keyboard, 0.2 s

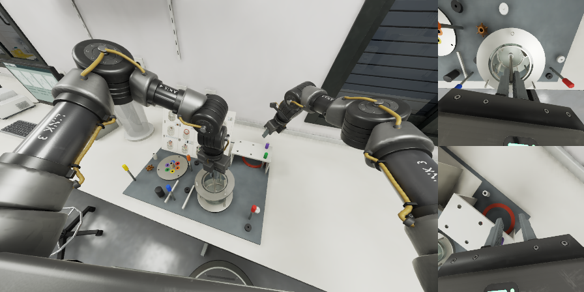R 260 519 594, -19 94 29, 84 0 54, 34. L -18 496 322, 0 100 0, 86 0 -51, 9. Base. Camera 682, 0 72 70, 100 0 0

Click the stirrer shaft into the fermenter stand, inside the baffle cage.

L> f7 x9
